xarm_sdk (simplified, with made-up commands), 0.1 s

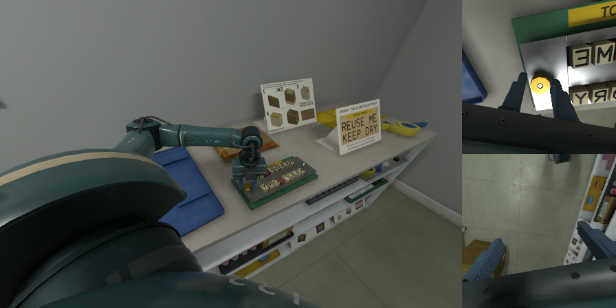R 306 -329 1148, 0 0 -100, 0 100 0, 110. L 412 286 914, 0 0 -100, 75 -66 0, 36. Base. Head 44 38. Camera 91 60 1368, 57 55 -61, 70 -72 0
right.set_servo_cartesian([306.1, -328.8, 1148.3, 180.0, 0.0, 179.9])
right.set_gripper_position(850)
left.set_servo_cartesian([411.8, 286.4, 913.7, 179.9, 0.2, 48.5])
left.set_gripper_position(278)
base.move(0.0, 0.0, 0.0)
head.move(44.0, 37.9)

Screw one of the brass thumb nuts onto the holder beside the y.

right.set_servo_cartesian([306.0, -328.9, 1148.3, 180.0, 0.0, 179.9])
left.set_servo_cartesian([411.8, 286.4, 913.7, 179.9, 0.2, 77.5])
base.move(0.1, -0.2, 0.0)
head.move(43.9, 37.9)
